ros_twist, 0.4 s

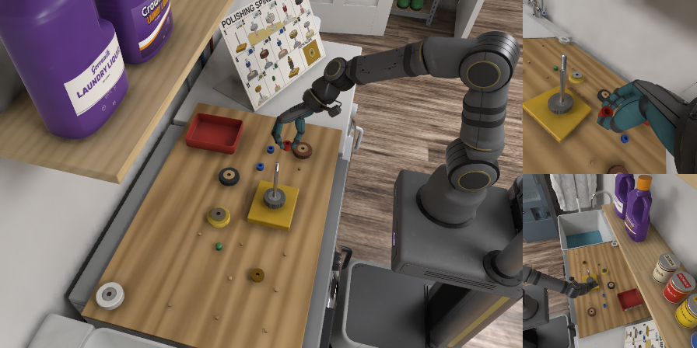R 485 -14 149, -3 34 -94, 99 13 1, 15, tips 13 27 104, 20 53 105, 6 55 105. Base. Camera 400 723 902, 13 -63 -76, -97 -23 3

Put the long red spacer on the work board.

twist: {linear: {x: -0.001, y: -0.022, z: -0.206}, angular: {x: 0.00, y: 0.00, z: 0.00}}
gripper: {position: 0.000}
thumb: {thumb_x: 0.000, thumb_y: 0.008, thumb_z: 0.000}
index: {index_x: 0.000, index_y: -0.003, index_z: 0.000}
middle: {middle_x: 0.001, middle_y: -0.003, middle_z: 0.000}
cmd_vel: {linear: {x: 0.000, y: 0.000}, angular: {z: 0.000}}
